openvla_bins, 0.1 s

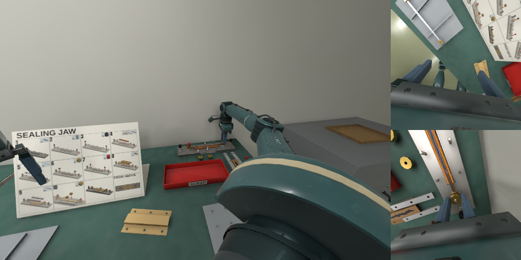R 173 62 800, 1 89 46, -8 -46 88, 25. L -378 128 244, 0 89 47, 63 -36 69, 110. Base. Head -51 28. Camera 1314, 0 -89 -47

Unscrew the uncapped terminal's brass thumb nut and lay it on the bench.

128 128 128 127 92 109 44 128 128 128 128 128 128 255 128 128 128 128 128
